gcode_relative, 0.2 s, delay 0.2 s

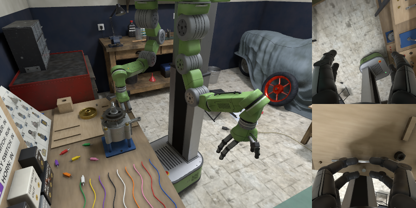R 357 -46 27, -1 0 -100, 0 -100 0, 22, tips 18 -19 131, 18 19 131, -18 19 131, -18 -19 131. L 114 573 70, 0 0 -100, 85 -53 0, 126, tips 18 74 147, 18 -74 147, -18 -74 147, -18 74 147. Base. Camera 693 832 645, -47 -71 -52, -83 55 -1

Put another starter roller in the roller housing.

T1 G91 G1 X-0.5 Y-0.2 Z-0.6 A0.0 B0.0 C0.0 S22.2
